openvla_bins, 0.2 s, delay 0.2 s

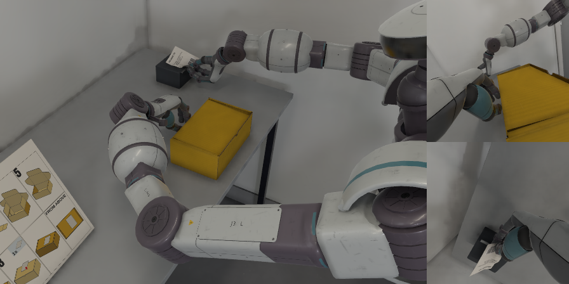R -77 -294 1768, -84 -21 51, 14 81 57, 0, tips 19 57 151, 33 65 153, 7 68 155. L -107 -50 1487, 31 57 76, -36 81 -46, 15, tips 20 -54 150, 30 -89 155, 6 -90 155. Base. Camera 1810, 4 -76 -65

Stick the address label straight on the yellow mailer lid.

128 128 128 128 128 128 0 129 124 128 128 131 128 128 131 128 128 128 128 128 128 128 33 128 128 128 128 128 128 128 128 128 128 128 128
